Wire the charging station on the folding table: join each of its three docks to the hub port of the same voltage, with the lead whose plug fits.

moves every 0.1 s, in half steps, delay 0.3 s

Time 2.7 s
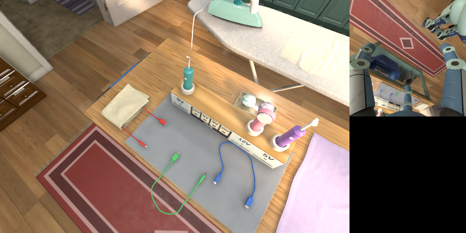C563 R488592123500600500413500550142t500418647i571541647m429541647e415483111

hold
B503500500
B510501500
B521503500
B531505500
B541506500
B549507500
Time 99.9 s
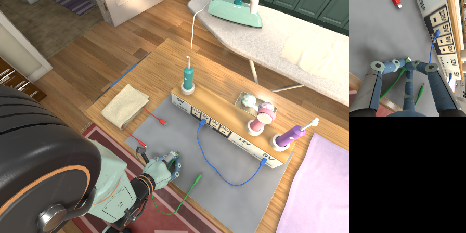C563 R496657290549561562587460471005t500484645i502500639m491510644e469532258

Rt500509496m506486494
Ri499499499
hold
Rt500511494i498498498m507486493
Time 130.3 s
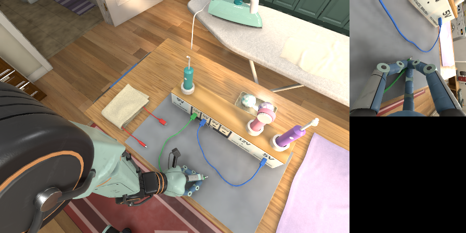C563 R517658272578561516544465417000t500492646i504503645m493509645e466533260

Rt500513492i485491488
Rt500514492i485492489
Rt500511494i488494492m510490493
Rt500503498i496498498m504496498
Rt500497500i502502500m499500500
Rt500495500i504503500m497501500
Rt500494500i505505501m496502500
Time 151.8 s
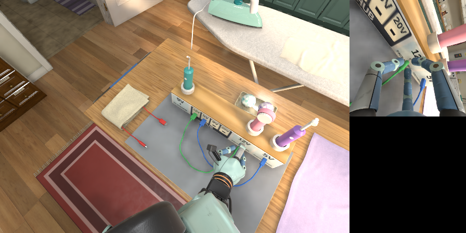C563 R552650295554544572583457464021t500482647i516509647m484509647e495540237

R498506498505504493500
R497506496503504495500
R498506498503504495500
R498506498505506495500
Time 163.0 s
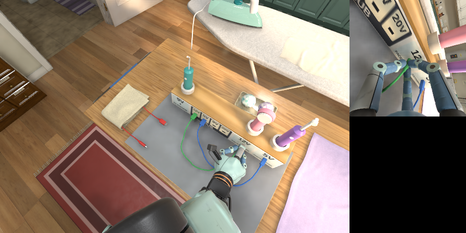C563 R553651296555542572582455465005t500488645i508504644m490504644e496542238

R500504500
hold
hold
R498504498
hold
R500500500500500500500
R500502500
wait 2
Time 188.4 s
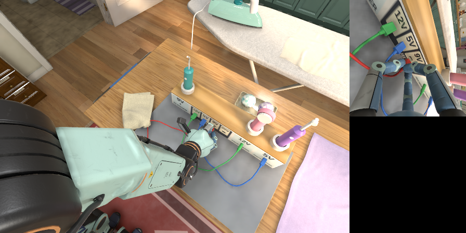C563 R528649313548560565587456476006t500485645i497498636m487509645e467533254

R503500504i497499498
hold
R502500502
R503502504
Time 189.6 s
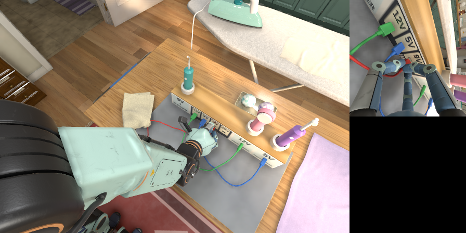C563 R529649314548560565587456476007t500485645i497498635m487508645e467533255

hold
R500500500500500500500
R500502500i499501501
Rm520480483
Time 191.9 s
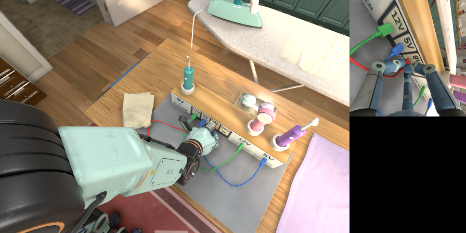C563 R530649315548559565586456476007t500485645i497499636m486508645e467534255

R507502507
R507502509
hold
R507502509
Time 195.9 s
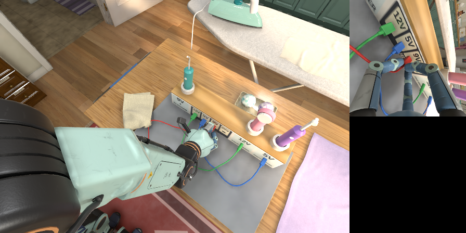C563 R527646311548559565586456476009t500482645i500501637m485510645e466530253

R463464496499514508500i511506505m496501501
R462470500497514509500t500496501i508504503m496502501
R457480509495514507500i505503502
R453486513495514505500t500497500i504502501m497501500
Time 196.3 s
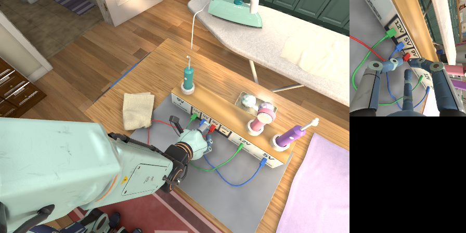C563 R520638308550562561586460469025t500478646i516509645m481511646e459520252

R449486514493514505500m498501500
R457488511490506503500t500498500i503502500m498501500
R472494504483492496500i502501500
R486500500478480491500t500498500i502501500m499501500
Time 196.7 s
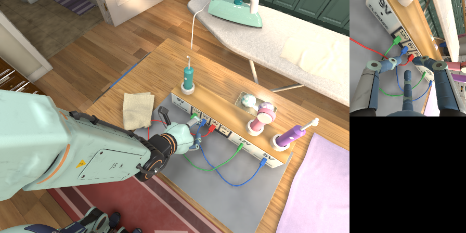C563 R510634310553566553584462462034t500475647i521512647m478512646e450513255

R492500501476474487500m499501500
R490500502476474487500t500498500i502501500m498501500
R488502502476474489500t500499500m499501500
R490502500481478493500
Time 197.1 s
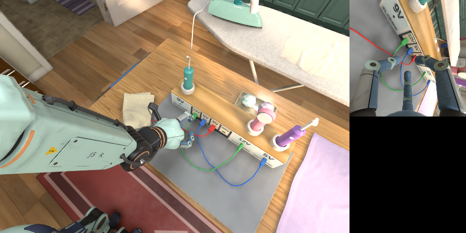C563 R506634310551571549586453478038t500473647i523513647m477513647e447510256

hold
R500500500498498498500
hold
hold
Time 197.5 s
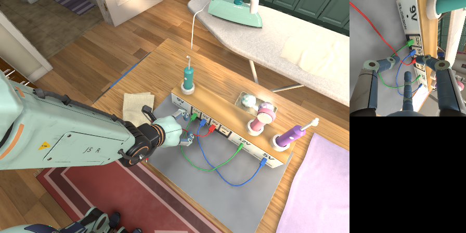C563 R504634310548574547585447497041t500472647i525514647m476514647e446509256

hold
R496500501491488495500t500499500m499500500
R492500501480476491500t500498500i501501500m498501500
R490498502478472491500
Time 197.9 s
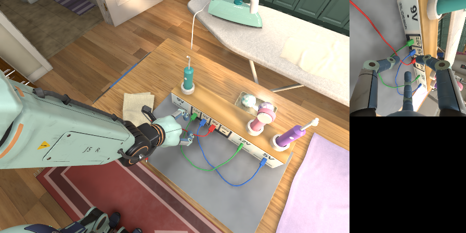C563 R504634310549574547584446497041t500472647i525514647m476514647e446509256

R488498502478474491500t500498500i502501500m498501500
R490500502478472489500
R490500502478472491500i502501500
R490500502480472491500t500499500
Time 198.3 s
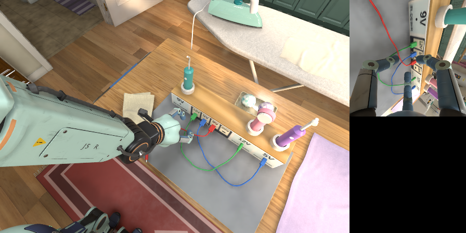C563 R502634311545577544579442521044t500470647i526515647m474515647e444508256

R488500502480470491500t500498500i502501500m498501500
R488500504478470491500
R490500503478470491500m498501500
R490500503480470491500t500499500
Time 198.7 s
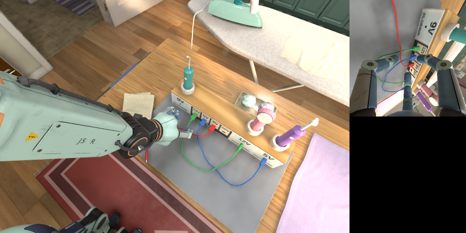C563 R500634311542581542567442546047t500468647i528516647m473516647e443507255

R490500502481470493500t500498500i501501500m499501500
R490500502481470493500
R490500503483468493500i502501500m498501500
R488502504483468493500t500499500
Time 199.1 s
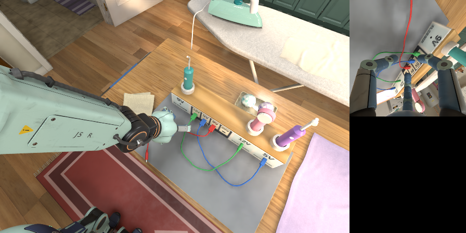C563 R497634311538584538550447568051t500467647i529516647m471517647e442507256

R488502504483470493500t500499500i502501500
R490502503483468493500t500499500
R490502503483470494500t500498500m499501500
R492500503487478496500
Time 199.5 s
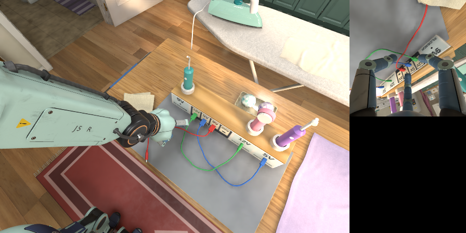C563 R495635312534587535529454584054t500465647i530517647m470518647e441506256

R494500501491486497500
R498500500493490497500
R498500502495490497500
R496500503495492497500
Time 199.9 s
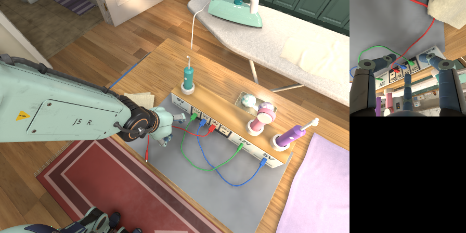C563 R493635312531589533512462592057t500463647i531518647m469518647e441506257

R496500501496492499500
R496500501491486497500t500499500i501501500m499500500
R492502503487476496500
R491502505485470494500t500499500i502501500m498501500
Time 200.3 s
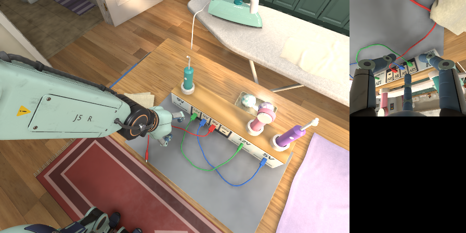C563 R492635313530590532505465594057t500463647i531518647m469518647e440506257

R491502505485466494500t500499500
R490502503485466496500t500498500i502501500m498501500
R490504503485466496500
R488504504485466496500i502501500m498501500
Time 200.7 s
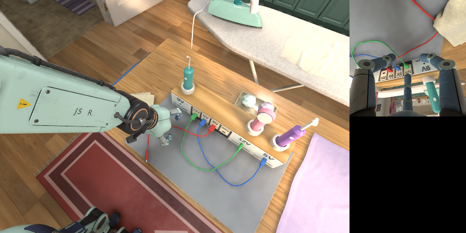C563 R491635313528592528483475595060t500462647i533519647m467519647e440507258

R488506504485466496500t500499500
R490506503486466498500t500498500
R490506503486466498500
R490506503488466498500i502501500m499501500
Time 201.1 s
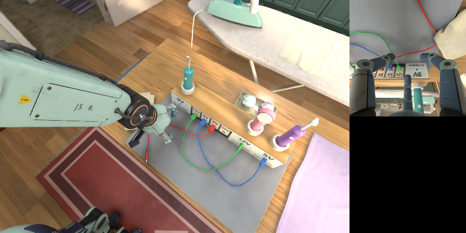C563 R488636314524594525459487590064t500460647i534520647m465520647e440508259

R491508505488464498500t500499500
R491508505488464498500t500498500m498501500
R491508505488464498500i501501500
R490508503488466500500i502501500m498501500
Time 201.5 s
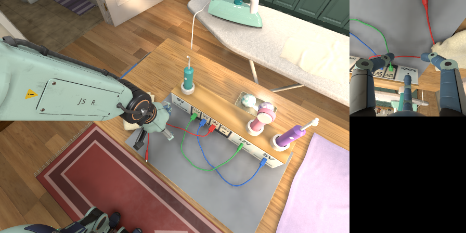C563 R486638315519596521436496577067t500459647i536521647m465521647e440509261

R490508503488466500500t500499500
R491508505488464500500t500498500i502501500m498501500
R491510505490464500500
R491510505490464502500t500498500m498501500
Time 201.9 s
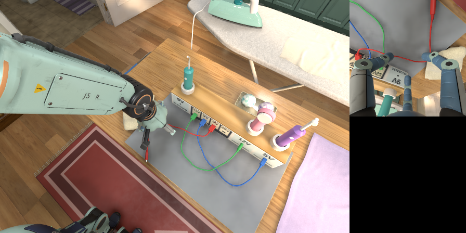C563 R484640315515598516418503557070t500457647i537521647m463521647e440511263

R491510505490464502500i501501500
R491510505490464502500t500498500i502501500m498501500
R489512506490464502500t500499500
R491512505490464503500t500498500i502501500
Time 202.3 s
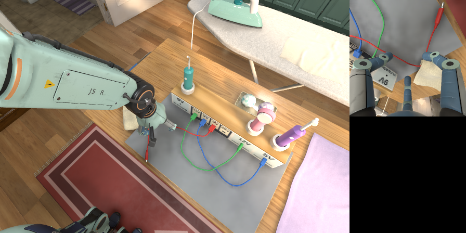C563 R482642316511599512406506533074t500455647i538522647m461522647e441513265

R491512505490462503500t500499500
R491510505490462503500t500498500i502501500m498501500
R489510506490464503500i501501500
R491510507492464503500t500498500i502501500m498501500
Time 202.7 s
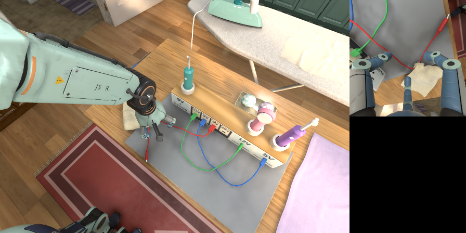C563 R479644318506600507400506505077t500453647i540523647m460523647e441517267

R491510507493464505500i501501500
R493508505495470505500
R496506503
R500500500500496500500
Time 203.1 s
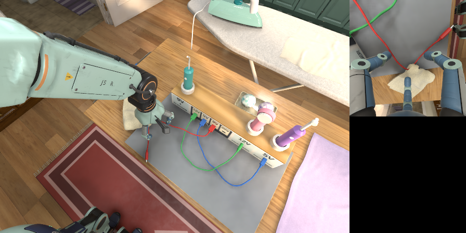C563 R477646319502600501403502477081t500452647i542524647m458524647e441520270

R500500500
hold
hold
hold
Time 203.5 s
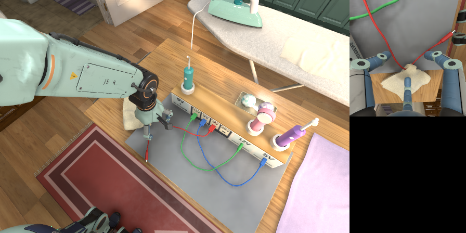C563 R477647319501600501405501470081t500451647i542524647m458524647e442521271

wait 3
R486502512t500502500i498499500m502499500
R469504525500498500500t500506499i492495499m508496499
R462504528500496500500t500504499i495497499m505497499
R460504526500496500500t500511499i487492498m513493498
R463504524500496500500t500500501i502501501m498501501
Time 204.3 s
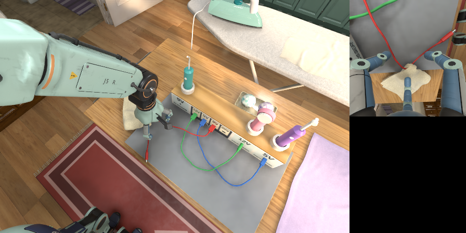C563 R475647321501600501405501470079t500452647i541524647m459524647e440521272

R463502526t500500501i502501501m498501501
R461502526500496500500i505503501
R461502526t500499500m498501500
R463508526
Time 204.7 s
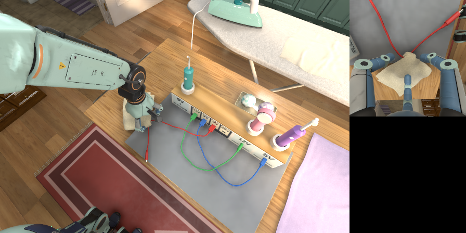C563 R466648326501600500405501467064t500459646i534520646m466520646e436522275

R467514525
R473524520
R480528515
R489520508
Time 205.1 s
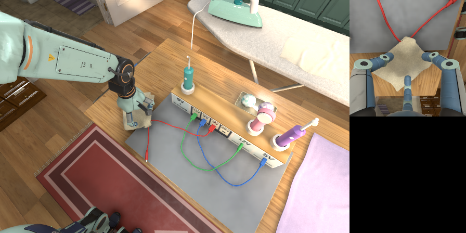C563 R458649332501600500406501466070t500457647i537521647m463521647e431524279

R496506503
hold
hold
R500502500
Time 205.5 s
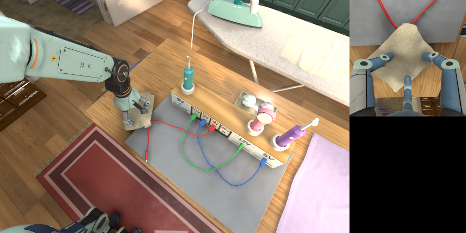C563 R455654335501600500406501466070t500457647i537521647m463522647e430527281

R502506500
R502508500
R500506502
R500506502
R500506500
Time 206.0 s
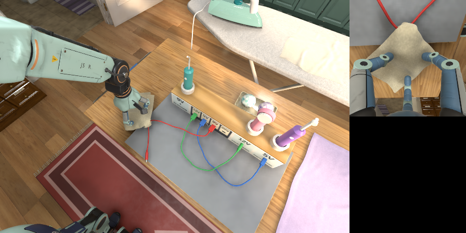C563 R455655335501600500406501466070t500457647i537521647m463522647e431527281

R500506500
R500506500
R500506500
R500506500
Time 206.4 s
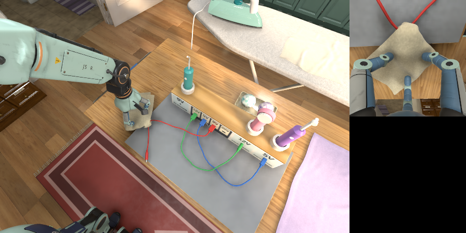C563 R455656335501600500406501466070t500457647i537521647m463522647e431528282

R500506502
R500506502
R500506500
R500508500
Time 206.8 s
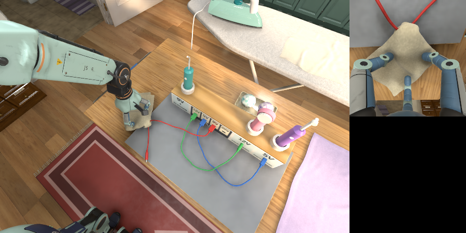C563 R455657335501600500406501466070t500457647i537521647m463522647e431529282

R500510500i501501500
R500500500
hold
hold
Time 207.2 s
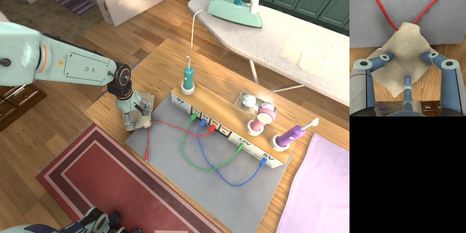C563 R455658335501600500406501466070t500457646i537521646m463521647e431530283

hold
hold
hold
hold
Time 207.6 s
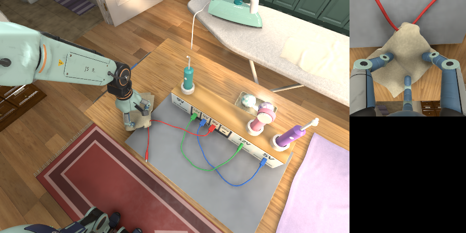C563 R455658335501600500406501466070t500457646i537521646m463521647e431530282

R496500503500504500500
R493502505500508500500m499500500
R489502506500510500500
R487502506500512502500
R489502506500512502500
R489502506500512500500
R489502506500510500500i500502501
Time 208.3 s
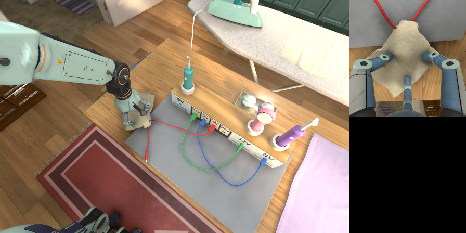C563 R453658336501600500404501471070t500457647i538521646m463521646e430530283

R487502506500510500500
R489502506500512500500m499501501
R489500506500512500500
R489502506500512500500t500501500
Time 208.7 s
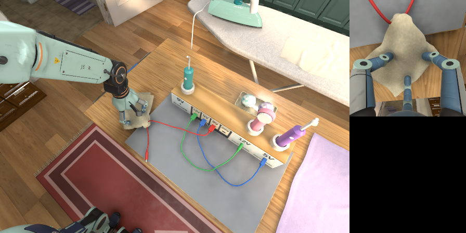C563 R451658337501600500402501480071t500456647i538521647m463521646e429530284

R489502506500512500500m498501500
R489502506500512500500i499502500
R487502506500510500500
R487502506500510500500t500502500i499502499m498502500
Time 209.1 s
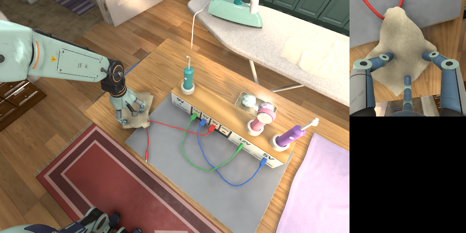C563 R449658338501600500401501489071t500456647i538521647m463521647e427530284

R489502506500512500500
hold
hold
hold
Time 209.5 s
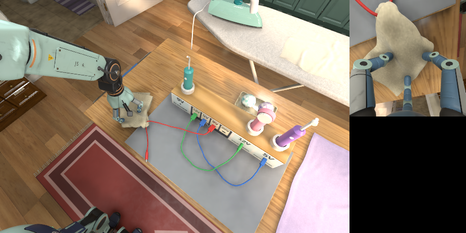C563 R446658340501600500400501497070t500457647i537522647m463521647e426530285

R504484497t500501500m497502500
R507468495t500499500i502501500m496503500
R513464490t500498500m496502500
R518468487t500495500i504501500
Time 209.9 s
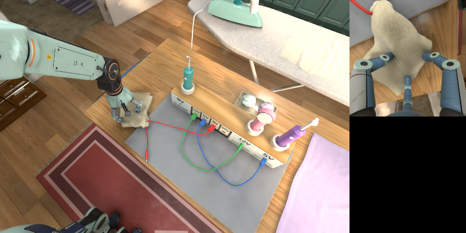C563 R446658340501600500400501499070t500457647i537522646m463522647e426529285

R520476485500496500500m499500500
R520482485500494502500t500495500i504502500m498501500
R520490485500490502500
R520494485500486500500t500495500i504502500m496502500
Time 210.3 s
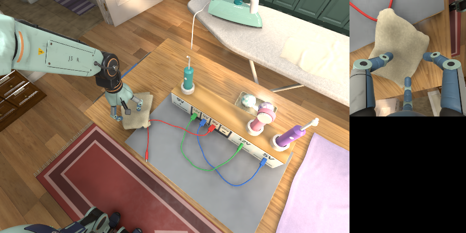C563 R449650337501600500400501498077t500454647i539523646m459524647e427524281

R520496483500486500500
R520496483500486500500t500495500i505502500m495503500
R520496483500486500500
R517496481498486500500t500496500i505502500m496503500
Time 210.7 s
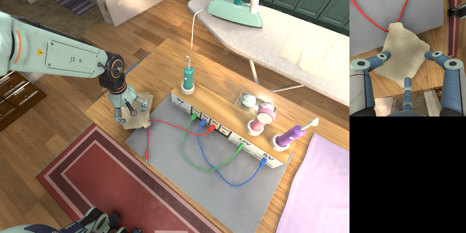C563 R453648334500600501401500490085t500449647i543525646m457525647e429522279

R517496481498486500500t500497500
R518496483500486500500m498501500
R511498490
R504500497500496500500
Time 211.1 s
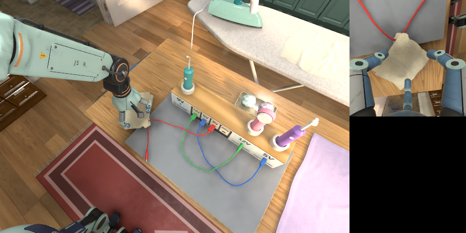C563 R457647330500600500402500480095t500445647i548527646m452528647e432521276

hold
hold
hold
hold
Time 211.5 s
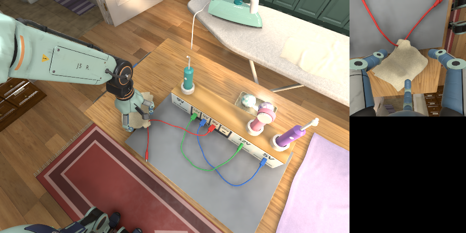C563 R459647328500600500403500474098t500443647i549528646m451528647e432520276

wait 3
R502506502500498500500t500501500i499500500
R504512501500496500500t500506500i493497500m506496500
R504514501500494500500t500504500i496498500m504498500
R504512501500492500500t500506500i492495500m508495500
R504514499500492500500t500501500i498499500m502499500
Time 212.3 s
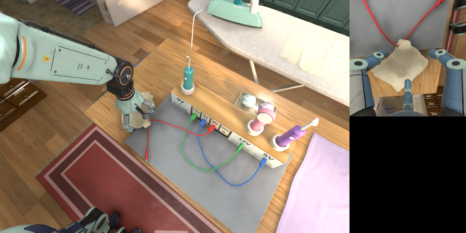C563 R459648328500600500404500473095t500445647i548527646m452528647e433521276

R504514499500494500500t500502500i498499500m502499500
R502516502500496500500t500504500i494497500m506497500
R502518502500496500500t500508499i489494499m511494499
R500520502t500501500i501501500m499500500
